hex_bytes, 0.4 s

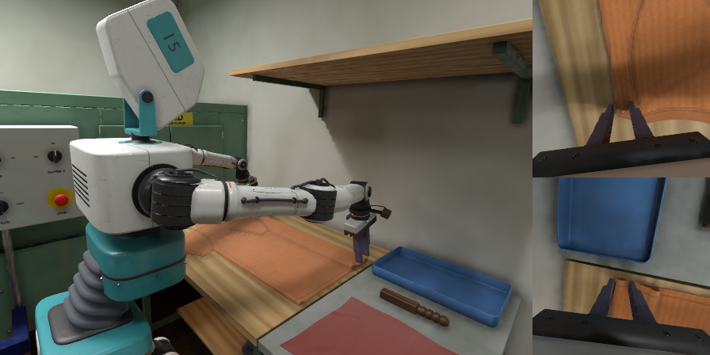R 355 471 916, 20 96 19, -72 28 -64, 34. L -66 471 1381, 21 96 19, -71 28 -64, 34. Base. Camera 1257, 1 21 98, 100 -3 0

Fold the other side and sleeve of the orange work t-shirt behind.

8017AF7E1839809808B777FB7AF7DF834802801BCA800800800
